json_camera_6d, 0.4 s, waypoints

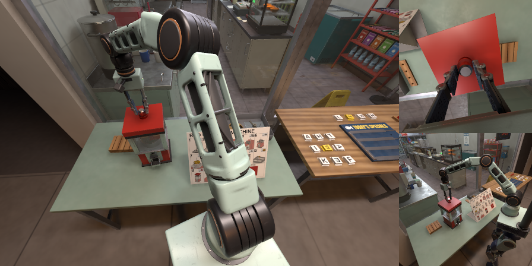R -273 -108 709, 0 65 76, -98 13 -11, 36. Base. Camera 823, 0 -66 -75
{"arm": {"position": [-0.273, -0.108, 0.709], "rotation": [0.174, 0.744, -0.645, -0.985, 0.131, -0.115], "gripper": 0.036}, "base": [0.000, 0.000, 0.000]}

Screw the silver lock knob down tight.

{"arm": {"position": [-0.272, -0.108, 0.709], "rotation": [0.907, 0.319, -0.274, -0.420, 0.684, -0.597], "gripper": 0.036}, "base": [0.000, 0.000, 0.000]}
